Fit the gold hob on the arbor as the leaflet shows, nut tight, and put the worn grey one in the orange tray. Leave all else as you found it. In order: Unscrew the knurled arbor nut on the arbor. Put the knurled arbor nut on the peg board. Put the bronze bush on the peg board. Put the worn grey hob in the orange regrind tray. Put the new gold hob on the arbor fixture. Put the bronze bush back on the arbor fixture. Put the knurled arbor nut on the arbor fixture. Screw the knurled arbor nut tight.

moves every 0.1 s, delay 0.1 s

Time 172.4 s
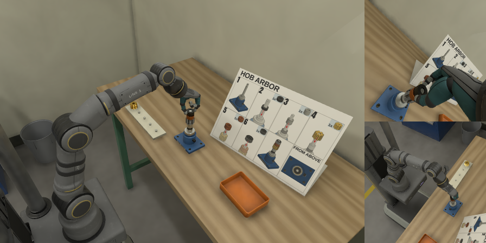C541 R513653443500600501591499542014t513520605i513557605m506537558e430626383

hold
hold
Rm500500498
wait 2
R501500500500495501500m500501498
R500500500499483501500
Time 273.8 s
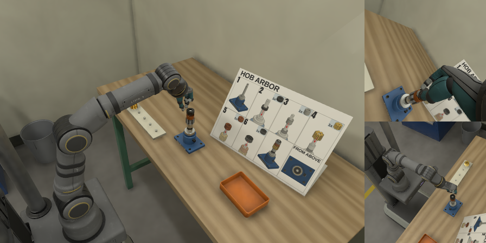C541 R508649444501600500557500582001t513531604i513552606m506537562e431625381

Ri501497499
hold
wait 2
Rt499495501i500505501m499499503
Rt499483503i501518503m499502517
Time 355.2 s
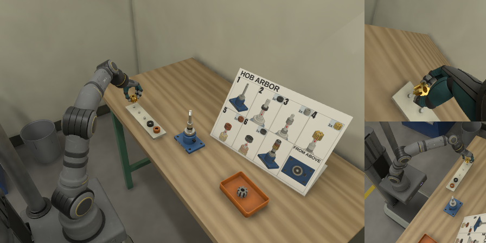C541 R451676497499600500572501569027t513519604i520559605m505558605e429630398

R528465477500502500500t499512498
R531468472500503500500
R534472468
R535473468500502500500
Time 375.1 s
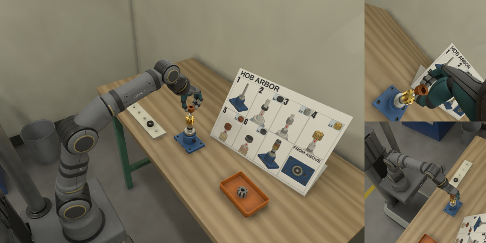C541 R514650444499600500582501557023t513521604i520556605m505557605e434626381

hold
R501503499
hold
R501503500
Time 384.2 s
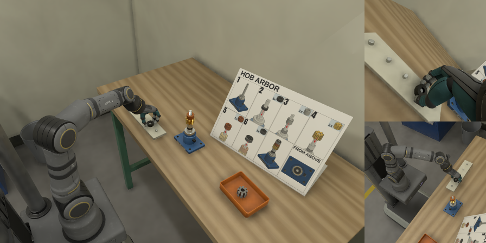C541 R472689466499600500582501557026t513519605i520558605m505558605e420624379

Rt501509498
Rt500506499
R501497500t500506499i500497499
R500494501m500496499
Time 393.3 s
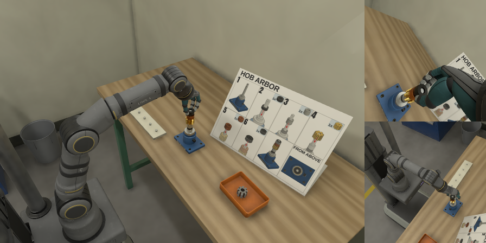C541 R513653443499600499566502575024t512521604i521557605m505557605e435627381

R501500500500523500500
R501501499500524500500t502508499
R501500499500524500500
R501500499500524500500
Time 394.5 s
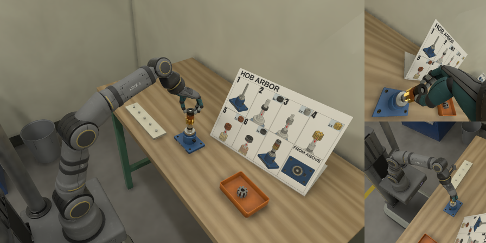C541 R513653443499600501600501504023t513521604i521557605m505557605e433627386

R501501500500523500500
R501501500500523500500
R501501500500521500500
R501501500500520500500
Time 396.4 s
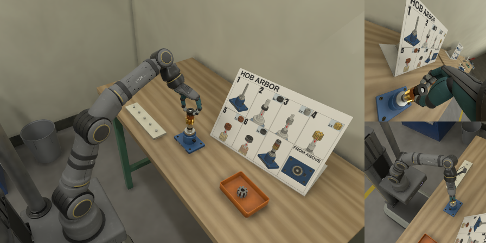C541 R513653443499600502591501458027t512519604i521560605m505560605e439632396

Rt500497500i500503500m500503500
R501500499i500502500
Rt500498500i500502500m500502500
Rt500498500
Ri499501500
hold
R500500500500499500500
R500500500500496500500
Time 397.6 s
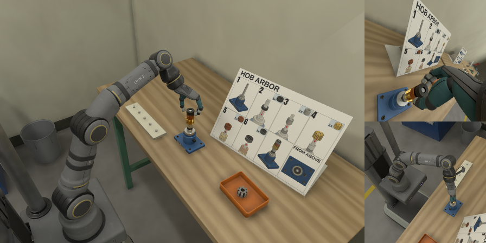C541 R513653443499600501595501468036t512515604i520563605m505564605e438631394

R501500499500477500500
R501500500500476500500
R501500500500476500500
R500500499500476500500
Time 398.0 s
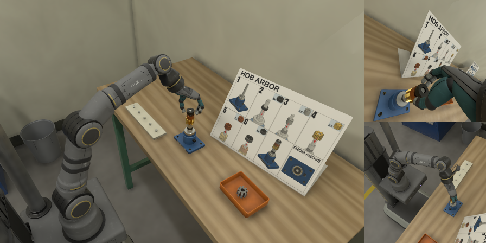C541 R513654443499600501600501494036t512515604i520563605m505564605e435628389

R500500499500476500500
R501500499500476500500
R501500499501476500500
R501499499501476500500
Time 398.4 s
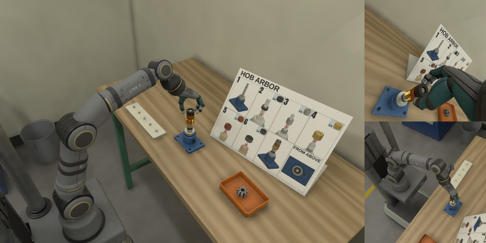C541 R513654443499600500597501522036t512515604i520563605m505564605e432626384

R500499499501476500500
R500499500500476500500
R501500500500477500500
R501500500500476500500
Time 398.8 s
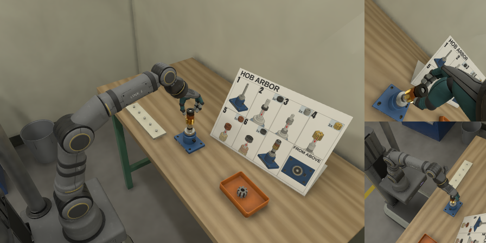C541 R513654443499600500587501549036t512515604i520563605m505564605e431626382

R501500499500476500500
R501500499500476500500
R501500500500476500500
R501500500500476501500
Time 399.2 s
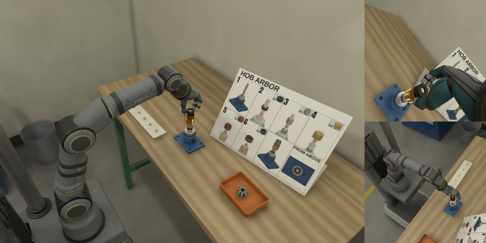C541 R513654443499600500571501571036t512515604i520564605m505564605e433626381

R501500500500476501500
R501500499500476500500
R500500500500477500500
R500500500500479500500
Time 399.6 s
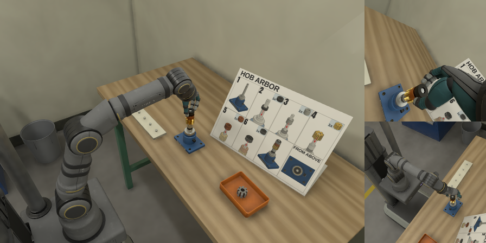C541 R513654444499600499548501588036t512515604i520564605m505564605e437627382

R501499500500482500500
R501500500500485500500
R501499499500490500500
hold
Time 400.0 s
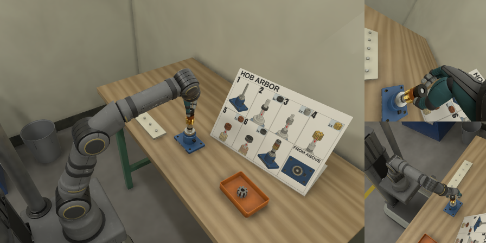C541 R513654444499600499529501596036t512515604i520564605m505564605e442629382

hold
hold
Rt500505500i500496500m500495500
hold
Ri500496500m500495500
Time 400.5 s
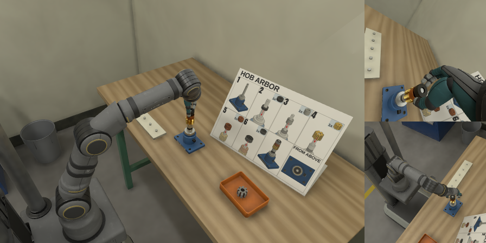C541 R513653443499600499526501596034t512516604i520563605m505563605e443630383

Rt500504500i500496500m500494500
Rt500499500i500496500m500494500
Ri500496500m500499499
Rt500501500i500501500m500498499
Rt501507499i500499500m500497499
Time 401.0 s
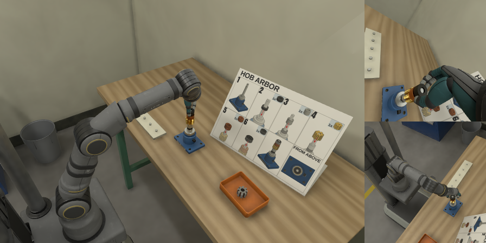C541 R513653444499600499526501596026t512518604i520557605m505557606e443630383

Rt501509499i500498500m500495499
Ri500497499
Ri500496499m500494498
Rt500506499i499497499m500495498
R500500500
hold
Ri500498500
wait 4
R499500500
hold
hold
hold
R500500500500503501500t501508498i499497499m500494498
R500500500500506501500
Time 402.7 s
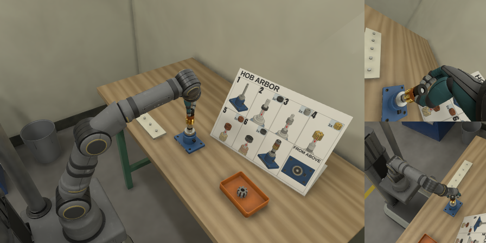C541 R513653444499600499527501596024t512520605i520557605m506557605e443629383

R499500500500511500500
R499500500500515500500i500497499
R500500500500520500500
R500500500500523500500
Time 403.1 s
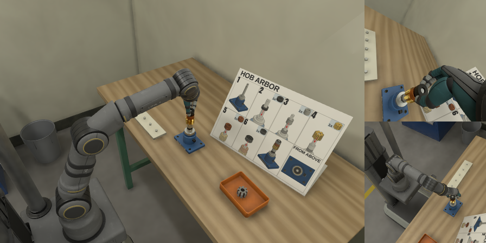C541 R513654444499600499536502593023t511520604i520557605m506557605e440628382

R500500500500524500500
R500500500500524499500
R500500500500524500500t504508499
R500500500500524500500
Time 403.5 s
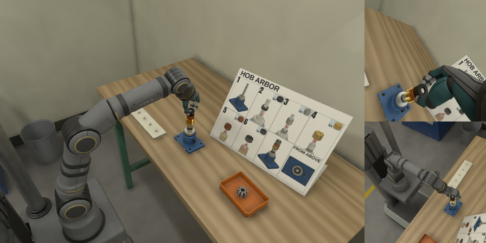C541 R513654443498600499560502580023t511520604i520556605m506557605e435627381

R500500500500525500500
R499500500500525500500
R499500501500524499500
R499500501500524499500
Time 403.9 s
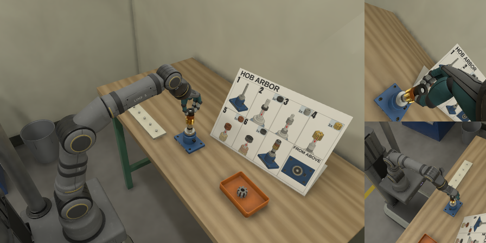C541 R513654443498600499580502560023t512521604i520557605m506557605e432626381

R499499501500524500500
R499499501500525500500
R499500501501524500500
R499500501500524500500
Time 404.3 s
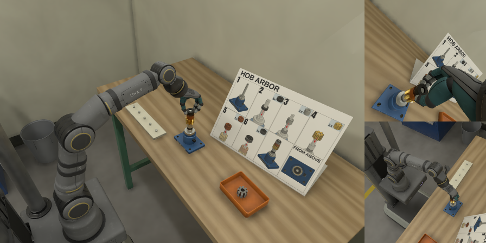C541 R513654443498600500593502536023t512521604i520557605m506557605e431626383

R500499501500524500500
R500499501500525500500
R499499501500525500500
R499500500500524500500
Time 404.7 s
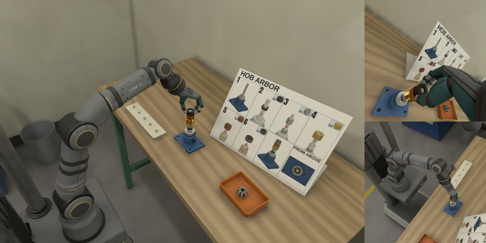C541 R513653443498600500600502509023t512521604i520557605m506557606e433627386

R499500500500524500500
R499499500500524499500
R499500501500523499500
R500500501500521500500
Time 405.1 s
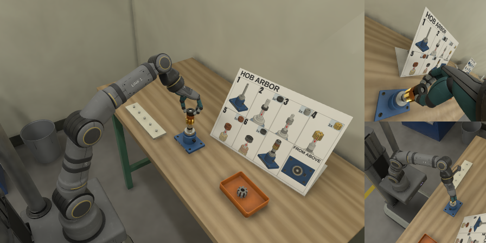C541 R513654443499600501598501481023t513521605i520558605m506557606e435629390

R500500501500517500500
R499500501500513500500
hold
R499500501500504500500
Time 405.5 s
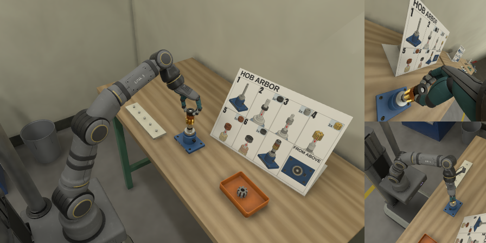C541 R513654443499600501592501461023t513521605i520558605m506557606e438631395

hold
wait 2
R500500500
hold
Rt501507498m499492497
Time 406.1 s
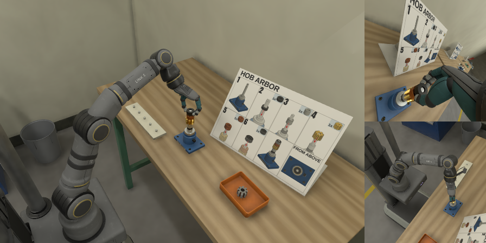C541 R513654443500600501590501457023t513521605i520558605m506557606e439632396

hold
hold
hold
hold
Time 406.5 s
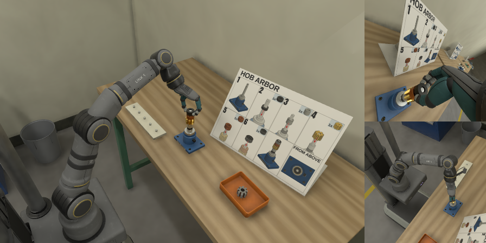C541 R513654443500600501590501457023t513521604i520558605m505557605e439632396

hold
Rt500505499i499497500m500495499
Rt500501500i500499500m500499500
Rt500499500i500501500m500501500
Rt500498500i500501500m500501500
Rt500498500i500502500m500502500
Rt500497500i500502500m500502500
Rt500496500i500505500m500505499
R501499499t500496500m500505499
Ri500502500m500503500
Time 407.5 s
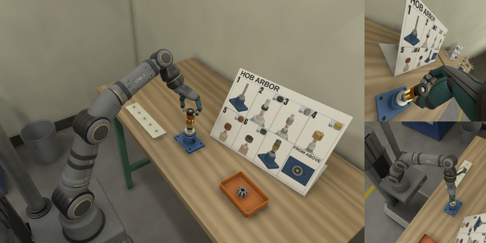C541 R513654443499600501591501457033t513517604i520563605m505562605e439632396

hold
R501500499500499500500
R501500500500496500500
R501500501500493500500
R501500501500488500500
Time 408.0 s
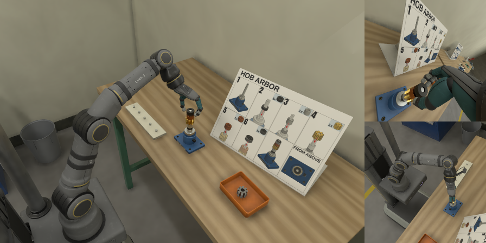C541 R513654443500600501591501459036t513515604i520564605m505564605e439632396

R501500500500484500500
R500500500500480500500
R500499500500478500500
R500499500500476500500
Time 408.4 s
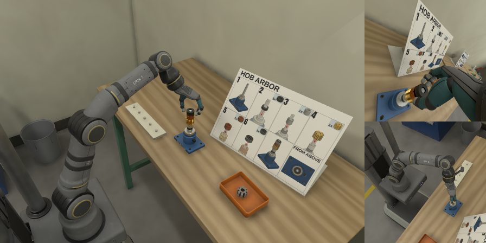C541 R513654443499600501597501474036t513515604i520564605m505564605e436630392

R500499499500476501500
R500500499501476501500
R500500499501476500500
R500500499501476500500
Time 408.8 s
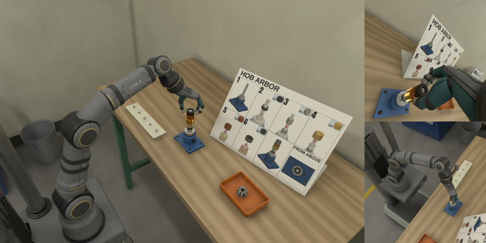C541 R513654443499600500600501502036t513515604i520564605m505564605e433627387

R500499499500476500500
R501499499500476500500
R501499500500476500500
R501500500500476500500
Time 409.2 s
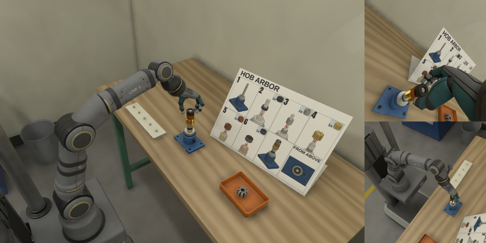C541 R513654443499600500596501530036t513515604i520564605m505564605e431626383

R501500500500476500500
R501500499500476500500
R501499500501476500500
R501499500500476500500
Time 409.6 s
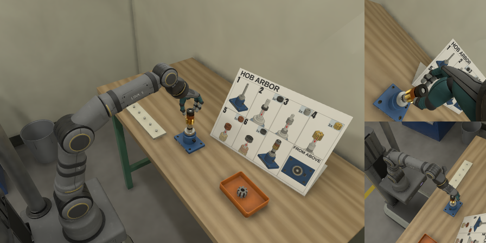C541 R513654443499600500583501555036t513515604i520564605m505564605e431626381

R501500499500476500500
R501500499500476500500
R501500499500476501500
R501500500500476501500
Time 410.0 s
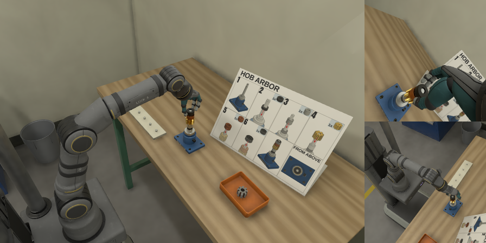C541 R513653444499600499565501576036t513515604i520564605m505564605e434626381

R501500500500477501500
R500500500500478500500
R500500499500480500500
R500500499500484500500
